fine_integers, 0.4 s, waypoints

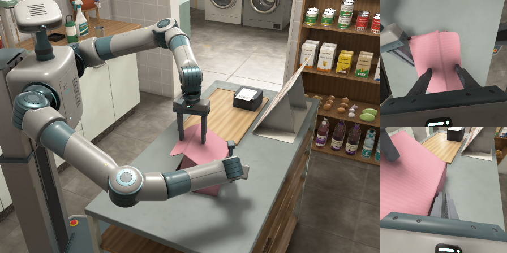R 744 -136 41, 1 78 -63, 99 -11 -12, 10. L 605 -92 157, 1 0 -100, -97 25 -1, 76. Base. Camera 682 -1358 992, -6 85 -52, 100 6 -1
74438,-13636,4065,-18105,-15279,-7363,951,60474,-9169,15653,-19240,24718,-117,7617,0,0,0

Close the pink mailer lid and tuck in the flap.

74448,-13652,4027,-18078,-15318,-7336,987,61860,-9606,13541,-19407,24533,-231,7570,11,-17,6
